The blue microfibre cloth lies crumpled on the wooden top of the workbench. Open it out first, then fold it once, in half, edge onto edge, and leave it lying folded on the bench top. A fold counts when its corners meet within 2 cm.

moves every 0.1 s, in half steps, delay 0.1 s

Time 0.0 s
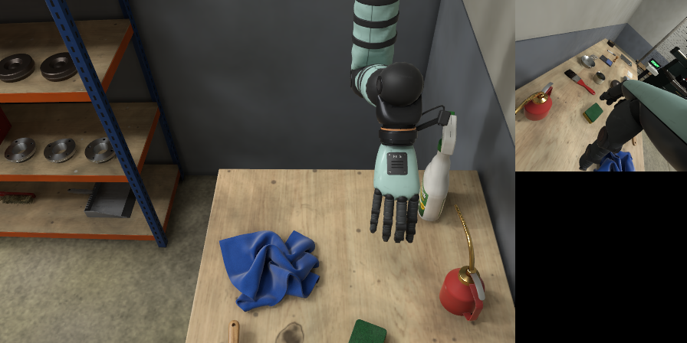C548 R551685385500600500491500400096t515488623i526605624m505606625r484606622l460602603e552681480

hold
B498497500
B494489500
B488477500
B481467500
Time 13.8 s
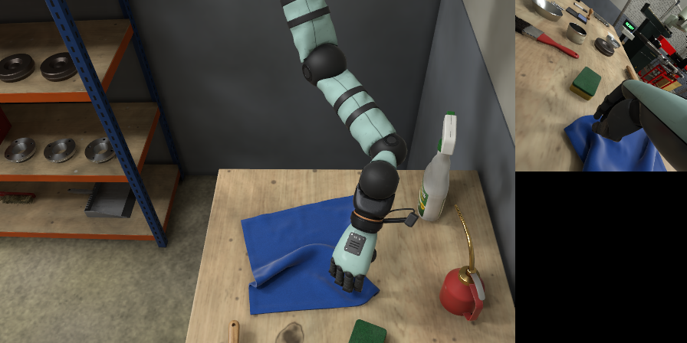C548 R532735378500600499451500413005t516537625i521557626m505557626r488557622l470558610e522667476

R425490568500488500500
R422490572500488500500
R423490570500488500500
R421492569502488502500
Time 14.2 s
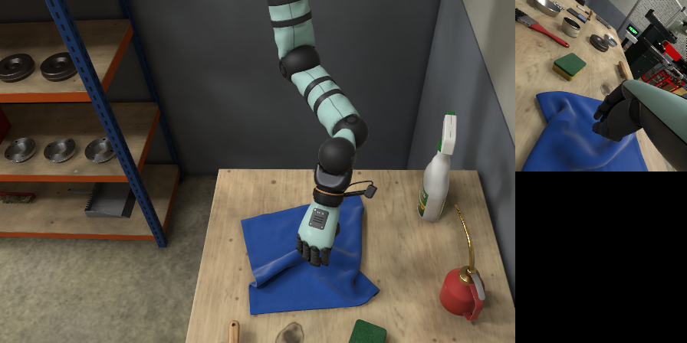C548 R515732393500600499460499409005t515537625i521556626m505556626r488557622l470558610e509677495

R423490568502488502500
R423490568500486500500
R423490570500486500500
R425490566500488500500
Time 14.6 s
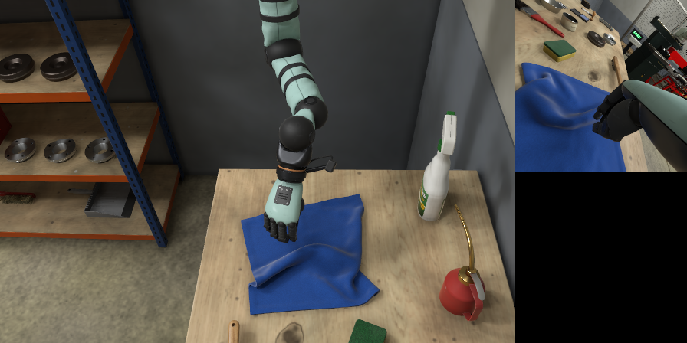C548 R498729408499600500469499405005t515537625i521556626m505556626r488557622l470558610e501681515

R430490561500490500500
R440492554500492500500
R456494543500492498500
R475496524
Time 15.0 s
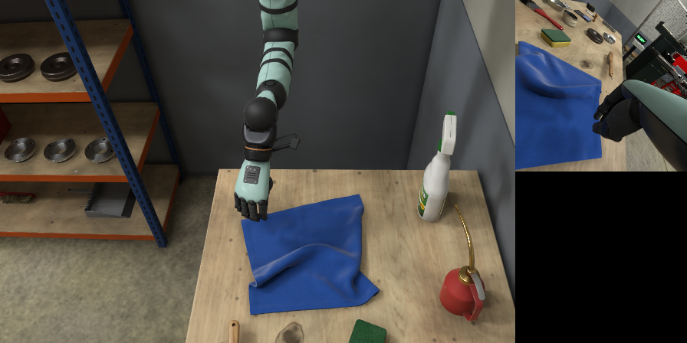C548 R482727422499600500477500403005t515537625i521556626m505556626r488557622l470558610e501681530

R490498508500498500500
R500500500
hold
hold
R510508502500496500500
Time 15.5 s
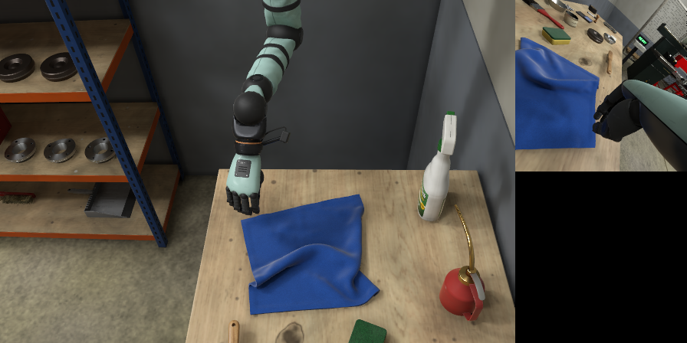C548 R479727425500600500479500402005t515537625i521556626m505556626r488557622l470558610e503681532

R521520508500492500500
R532534512500486500500
R540546513500478500500
R536550513500482500500
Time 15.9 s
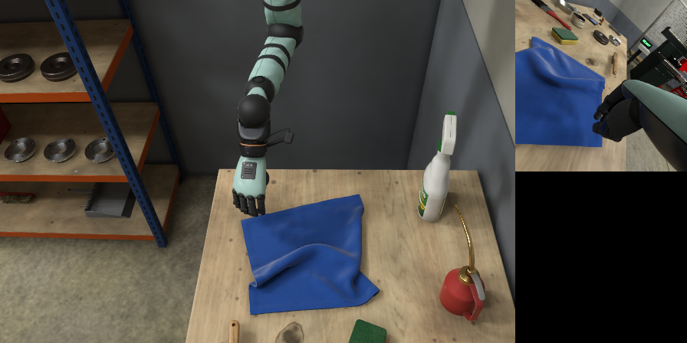C548 R483731426500600500485500401005t515537625i521556626m505556626r488557622l470558610e503680534

R525552510500492500500
R511544504
R502532500
R500524500
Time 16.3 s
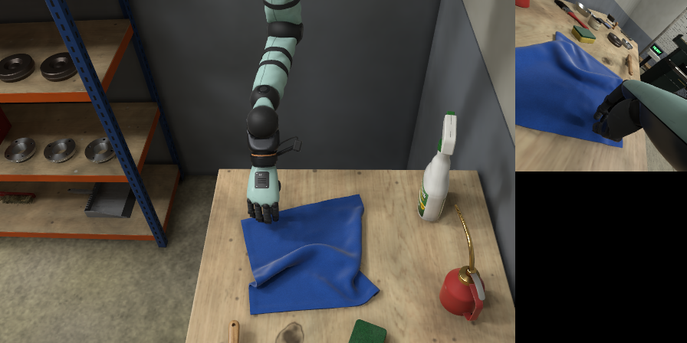C548 R489742428499600500494500400005t515537625i521556626m505556626r488557622l470558610e503680536

R500522500
R497514508
R495506519500502500500m500501500
R491506537500504500500i500501500
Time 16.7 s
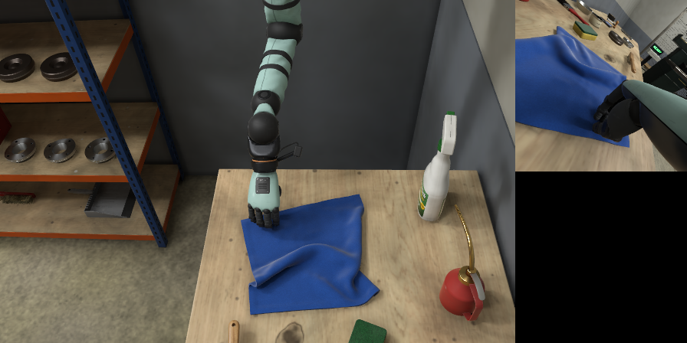C548 R488746428499600499494499400004t515537624i521556626m505555625r488557622l470558610e503680536

R487506551500506500500i500500499
R484506558502508498500t500499500i500500499
R484506558502508498500
R486506556502508500500
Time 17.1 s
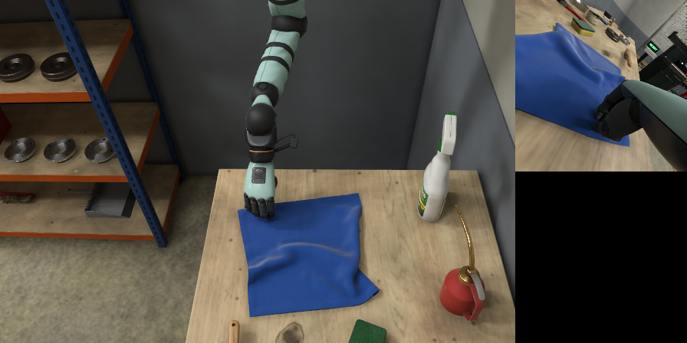C548 R486746437500600499489499401003t515538624i521557625m505556625r488557622l470558610e507678543

R486506556502508500500
R487506549500506500500t500498501
R491506539500506500500t500496501i500501500m500502500r500501500l500501500
R494494525t500491501i500505500m500506500r500505500l499504500
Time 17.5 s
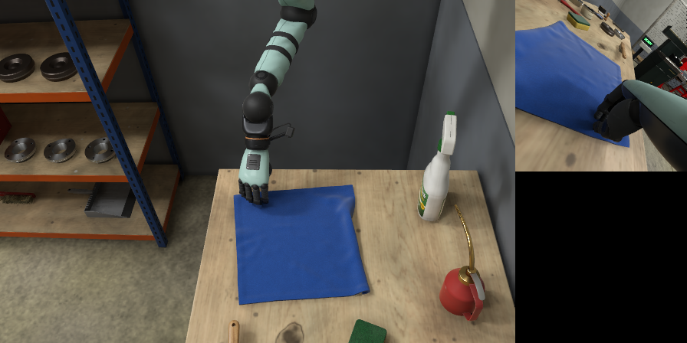C548 R482746448500600499484499401003t515539624i521557625m505556625r488557622l470558610e514675550

R498478512t499486500i501509500m500511500r499508500l498508500
R505458495t499483500i501512500m500513500r499508500l498509500
R515448482502498500500i501511500m500511500r499509500l498510500
R528458466502496500500t500495500m500506500r499508500l498507500
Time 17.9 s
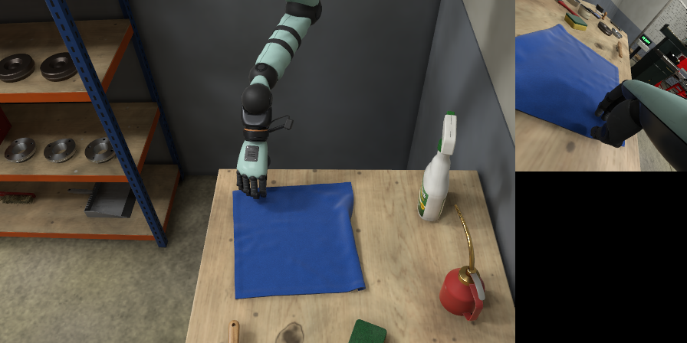C548 R482741451500600499482499402024t515527624i522565625m505566625r488564622l468565610e517674552

R542474448500494500500
R552484436500492500500
R560488427500492500500
R564490424500492500500
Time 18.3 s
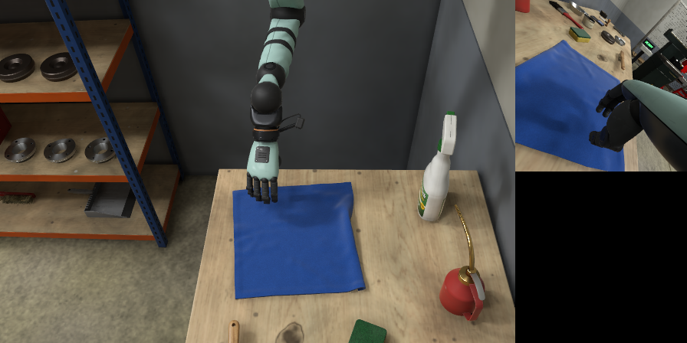C548 R491734440499600500487500401036t515521624i523572625m505572625r487572622l467572610e504677549

R564490424500492500500
R564490424500490500500
R565488422500490500500
R564488424500492500500
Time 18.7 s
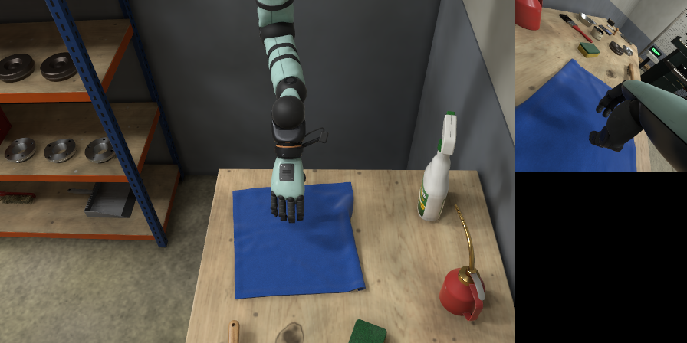C548 R505732423499600500493500400036t515522624i523572625m505572625r487572622l467572610e498680533

R562490424500492498500
R562490424500492500500
R563488422498492500500
R559490431498492500500
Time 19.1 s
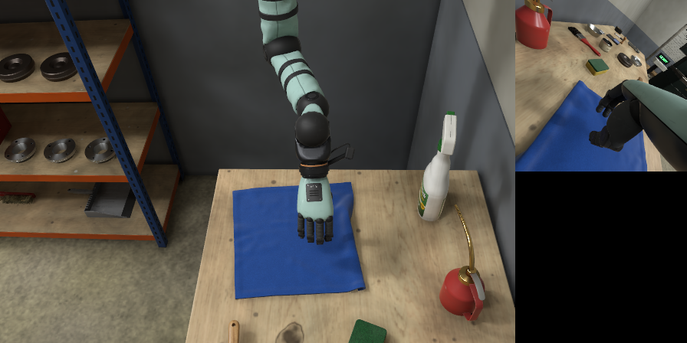C548 R519730406499600500500500400036t515522624i523572625m505572625r487572622l467572610e501681514

R544492449500494500500
R528494466500496500500
R511498486
hold
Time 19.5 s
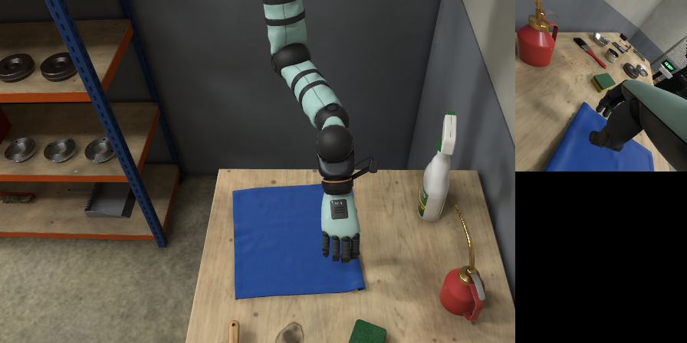C548 R530728394499600500504500400036t515522624i523572625m505572625r487572622l467572610e506679501

hold
R500500500
R496508501
R485524505
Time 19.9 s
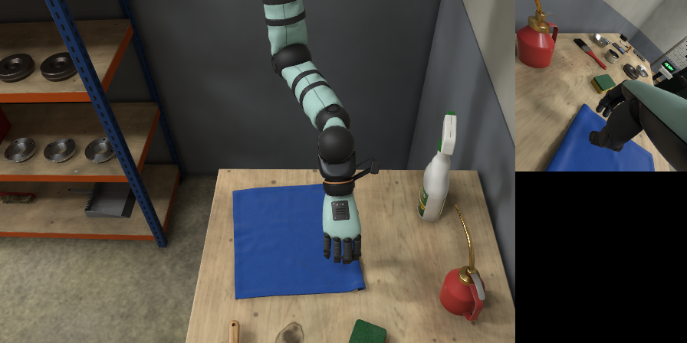C548 R530728394499600500504500400036t515522624i523572625m505572625r487572622l467572610e506679501

R478544510
R478560510
R481560505
R489548502
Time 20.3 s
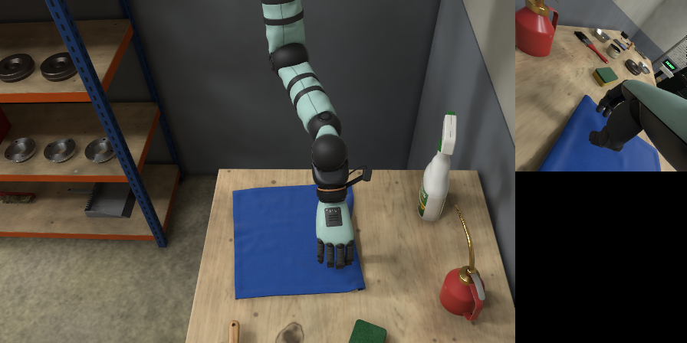C548 R526737396499600500504500400036t515522624i523572625m505572625r487572622l467572610e504680503

R498534502
R502524500
R496516501
R485508503
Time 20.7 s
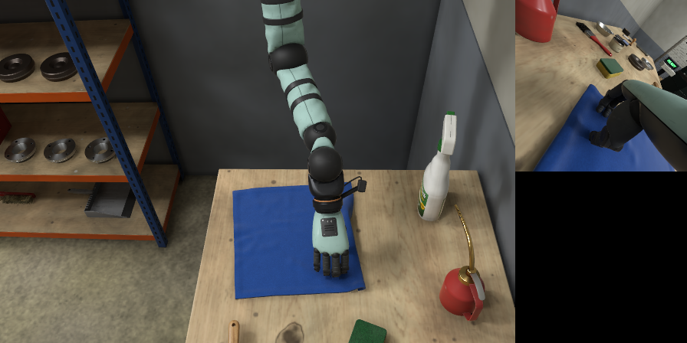C548 R525745396499600500504500400036t515522624i523572625m505572625r487572622l467572610e504679503

R470504507500504500500
R455504512500506500500i500500501m500500501
R447504515500506500500
R445504515500506500500
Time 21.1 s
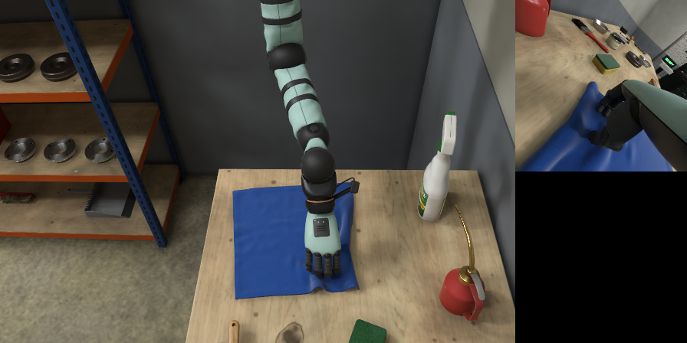C548 R519746397500600499502499400035t515522624i523572625m505572625r487572622l467572610e503680505

R451506512502506500500i500499500
R461506511502504500500
R474504508
R487506506500502500500
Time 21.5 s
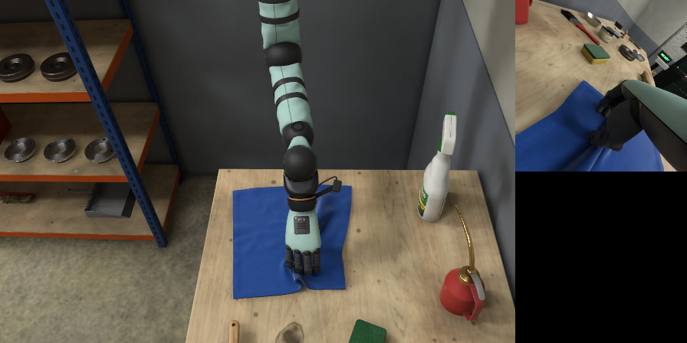C548 R509746399500600499498499400035t515522624i523572626m505572625r487572622l467572610e501680508

hold
Rm500501500
hold
R501504504
R510504502
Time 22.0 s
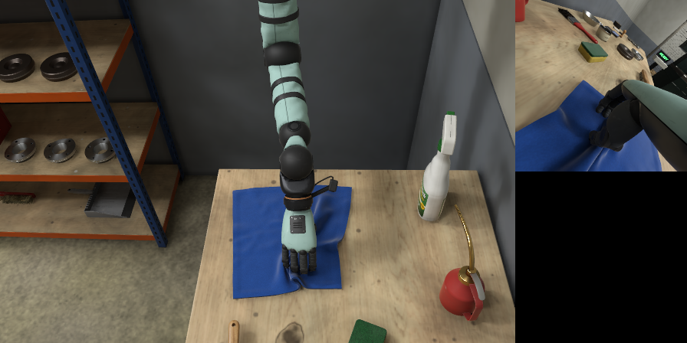C548 R508746399500600499498499400035t515522624i523571626m505571625r487572622l467572610e500680508

R522506500502498500500
R537504496502496500500t500499500i500501499m500501500
R543504495500494500500
R545506496500494500500i500501500
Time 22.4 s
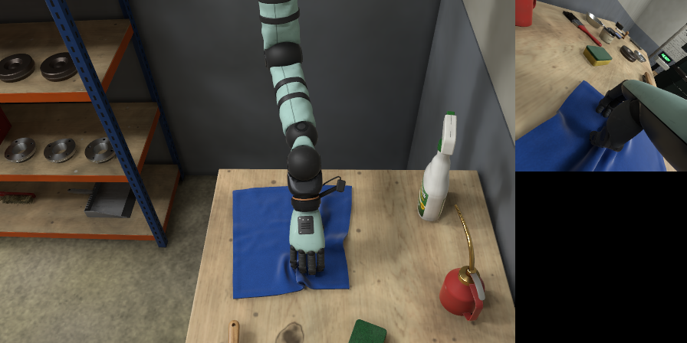C548 R514746398500600499500499400035t514522624i523571625m505572625r487572622l467572610e501680507

R545504496t501499500
R546504494500496500500t502500500i500502500
R541504495500494500500t502505500i500499500m500499500r500496500l501496500
R531504497t502510499i500497500m500498500
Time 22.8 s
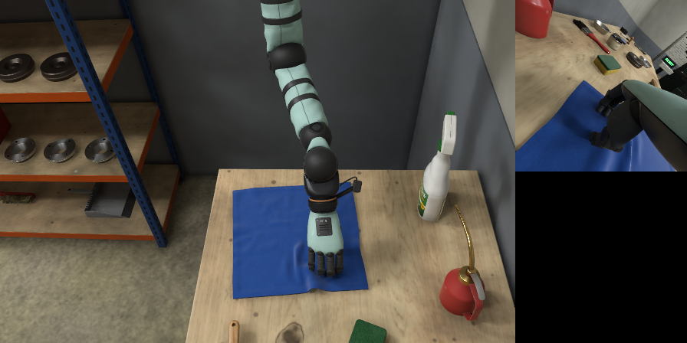C548 R523746397500600499503499400036t514521624i523572625m505572625r487572622l467572610e503680504

R520498500t502513498i500495500m500497500
R510486500t501509499r500497500l500498500
R504470499t500503500m500498500r500497500l501497500
R505454497t499491501i500502500m500501500r500503500l499503500
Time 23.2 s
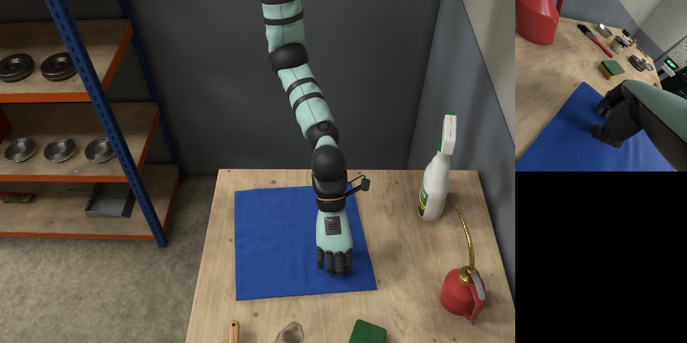C548 R527744396500600499504499400021t516533623i522568625m505569625r487567622l468568610e504680503

R510446492t499489501i500504500m500503500r499506500l499505500
R517446483
R522452478502502500500r500503500
R522462479
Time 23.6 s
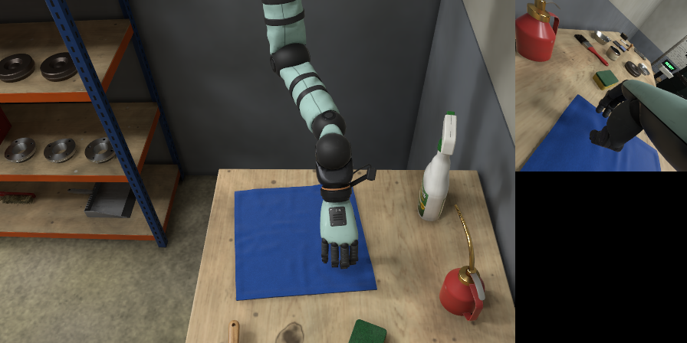C548 R529732394500600499504499400034t515523624i523571625m505572625r487572622l467572610e505679502

R515476484
R505490495
hold
hold
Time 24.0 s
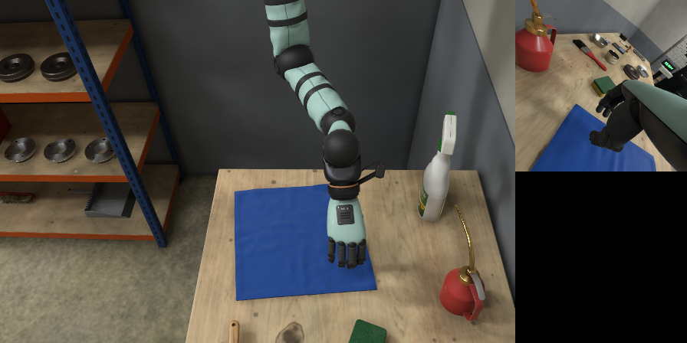C548 R532728391500600500503500400035t515522624i523572625m505572625r487572622l467572610e508678497

hold
R510512488
R521526475
R531536463498498500500
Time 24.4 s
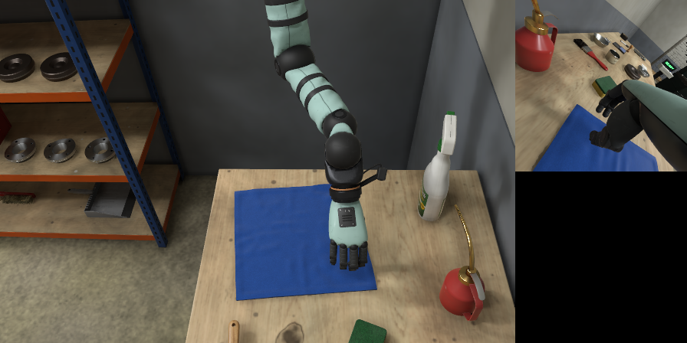C548 R534730390500600500503500400035t514522624i523572625m505572625r487572622l467572610e508678496

R533546461498496500500
R526548468
R516544480
R507536493
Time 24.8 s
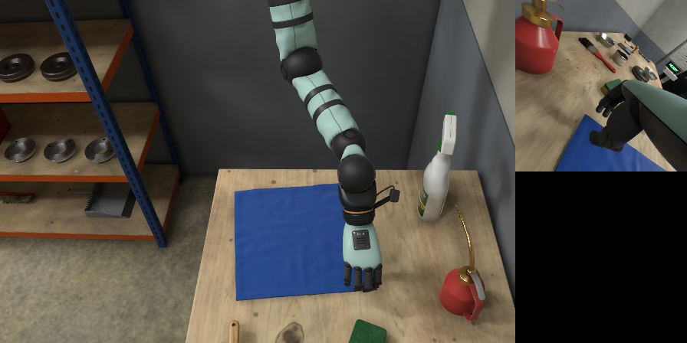C548 R540740382500600500505500400035t515522624i523572625m505572625r487572622l467572610e512675488

R502526498
R498522500
R498518502
R500510500
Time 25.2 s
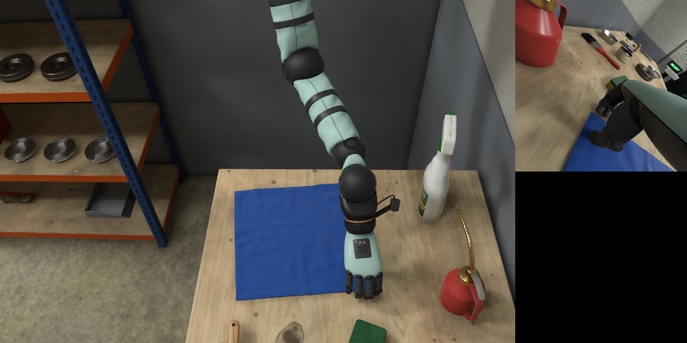C548 R540746382500600499505499400035t515522624i523572625m505572625r487572622l467572610e513673485

hold
Rt501500501
Rt501502500m500499500r500498500l500499500
Rt501505500i500496500m500496500r500495500l501496500
hold
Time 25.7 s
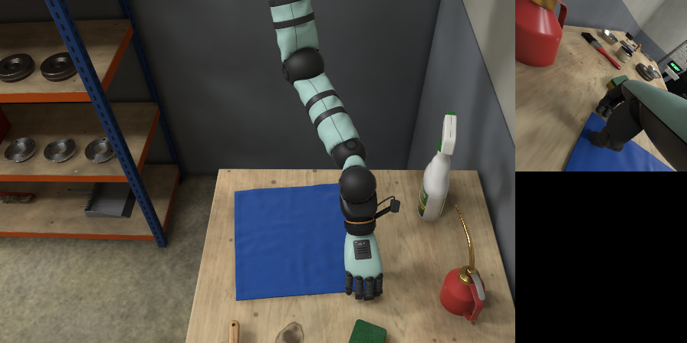C548 R540746381500600499505499400035t514521624i523572625m505571625r487571622l467572610e513673485

Rm500496500r500495500l501496500
Rt501504500i500496500m500496500r500495500l501494500
Rt500504500m500496500r500495500l501494500
Ri500497500m500496500r500495500l501494500
